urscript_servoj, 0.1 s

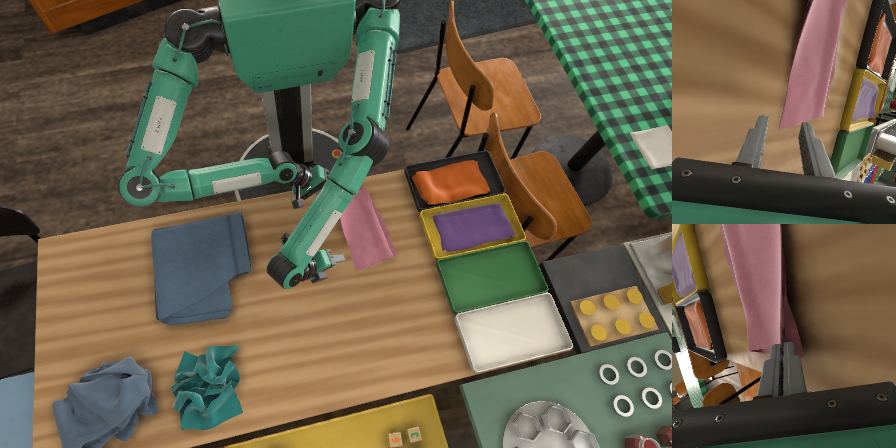R joints 62 33 -102 123 -149 41 112, 406 52 39, 21 68 -70, 0 -71 -70, 2. L joints 83 -18 -128 37 -81 107 -122, 626 0 60, -21 69 -69, 0 71 71, 34. Torso joints 657. Base. Camera 1040 -144 1293, -39 13 -91, 25 97 3
servoj([1.0844, 0.5821, -1.7751, 2.1489, -2.6024, 0.7102, 1.9627]) # right
rq_move(251) # right
servoj([1.4532, -0.3180, -2.2293, 0.6488, -1.4061, 1.8709, -2.1361]) # left
rq_move(177) # left
set_torso([0.657])
set_base([0.000, 0.000, 0.0000])

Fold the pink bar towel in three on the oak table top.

servoj([1.1233, 0.5637, -1.7803, 2.1632, -2.5722, 0.7427, 1.9802]) # right
rq_move(248) # right
servoj([1.4536, -0.3177, -2.2290, 0.6497, -1.4059, 1.8709, -2.1354]) # left
set_base([0.000, 0.000, -0.0003])
